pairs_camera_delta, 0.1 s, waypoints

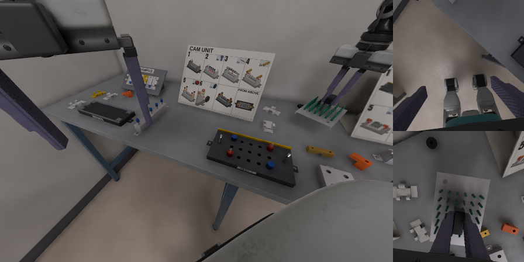R 500 -117 490, 1 73 68, 59 55 -60, 20. L -159 -6 233, 0 73 68, 90 -30 32, 128. Base. Head -26 43. Camera 402, 0 -73 -68

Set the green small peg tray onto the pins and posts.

R: position x=-29 y=+8 z=-10 rotation rx=+0.0 ry=+3.7 rz=+4.1 grip=-20 | L: position x=+0 y=+0 z=+0 rotation rx=+0.1 ry=+0.0 rz=+0.0 | base forward=+0 left=+0 turn_left=+0.0 | head pan=+0.2 tilt=+0.0
